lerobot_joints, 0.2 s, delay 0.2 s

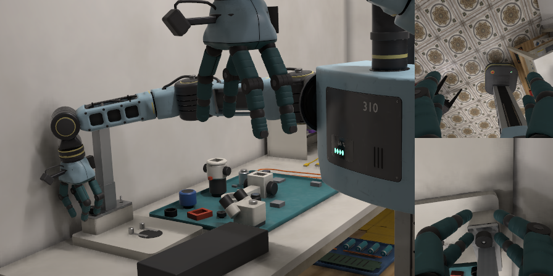R joints 84 70 -91 53 88 -89 55, 445 -610 82, -13 -5 -99, 33 -94 1, 27, tips 19 -23 131, 19 21 131, -19 23 131, -19 -23 131. L joints 132 34 -103 66 -62 115 -56, 495 237 429, 0 0 -100, 0 -100 0, 112, tips 19 66 131, 19 -66 131, -19 -66 131, -19 66 131. Torso joints 625. Base. Camera 887 901 567, -45 -87 -20, -88 47 -5
{"right_j1.pos": 83.6, "right_j2.pos": 69.8, "right_j3.pos": -91.4, "right_j4.pos": 53.3, "right_j5.pos": 87.5, "right_j6.pos": -88.9, "right_j7.pos": 54.5, "right_grip.pos": 25, "right_thumb_x.pos": 18.8, "right_thumb_y.pos": -22.8, "right_thumb_z.pos": 130.9, "right_index_x.pos": 18.6, "right_index_y.pos": 20.8, "right_index_z.pos": 130.8, "right_middle_x.pos": -18.6, "right_middle_y.pos": 22.7, "right_middle_z.pos": 130.9, "right_ring_x.pos": -18.6, "right_ring_y.pos": -22.5, "right_ring_z.pos": 130.9, "left_j1.pos": 132.4, "left_j2.pos": 34.2, "left_j3.pos": -102.6, "left_j4.pos": 65.7, "left_j5.pos": -62.3, "left_j6.pos": 114.8, "left_j7.pos": -56.3, "left_grip.pos": 100, "left_thumb_x.pos": 18.6, "left_thumb_y.pos": 66.1, "left_thumb_z.pos": 131.0, "left_index_x.pos": 18.6, "left_index_y.pos": -66.1, "left_index_z.pos": 131.0, "left_middle_x.pos": -18.6, "left_middle_y.pos": -66.1, "left_middle_z.pos": 131.0, "left_ring_x.pos": -18.6, "left_ring_y.pos": 66.1, "left_ring_z.pos": 131.0, "t1.pos": 625.0, "forward.pos": 0.0, "left.pos": 0.0, "turn_left.pos": 0.0}

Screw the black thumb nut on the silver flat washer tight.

{"right_j1.pos": 82.4, "right_j2.pos": 76.0, "right_j3.pos": -90.1, "right_j4.pos": 66.2, "right_j5.pos": 84.0, "right_j6.pos": -86.1, "right_j7.pos": 30.0, "right_grip.pos": 28, "right_thumb_x.pos": 18.8, "right_thumb_y.pos": -24.1, "right_thumb_z.pos": 131.1, "right_index_x.pos": 18.6, "right_index_y.pos": 23.8, "right_index_z.pos": 131.3, "right_middle_x.pos": -18.6, "right_middle_y.pos": 24.7, "right_middle_z.pos": 130.9, "right_ring_x.pos": -18.6, "right_ring_y.pos": -24.9, "right_ring_z.pos": 130.9, "left_j1.pos": 132.3, "left_j2.pos": 34.2, "left_j3.pos": -102.6, "left_j4.pos": 65.6, "left_j5.pos": -62.3, "left_j6.pos": 114.8, "left_j7.pos": -56.3, "left_grip.pos": 100, "left_thumb_x.pos": 18.6, "left_thumb_y.pos": 66.1, "left_thumb_z.pos": 131.0, "left_index_x.pos": 18.6, "left_index_y.pos": -66.1, "left_index_z.pos": 131.0, "left_middle_x.pos": -18.6, "left_middle_y.pos": -66.1, "left_middle_z.pos": 131.0, "left_ring_x.pos": -18.6, "left_ring_y.pos": 66.1, "left_ring_z.pos": 131.0, "t1.pos": 625.1, "forward.pos": 0.0, "left.pos": 0.0, "turn_left.pos": 0.0}
